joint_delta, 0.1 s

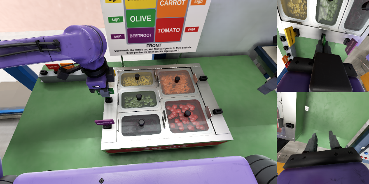R joints 122 102 84 118 30 156 -79, 338 -471 993, 0 0 -100, 50 -87 0, 40. L joints 118 42 79 123 -35 -104 21, 375 98 959, 0 0 -100, -100 0 0, 8. Torso joints 657. Base. Head -4 58. Camera 119 -5 1358, 53 -4 -85, -7 -100 0

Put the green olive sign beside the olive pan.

L499501499502498502500492 B500500500 E500500
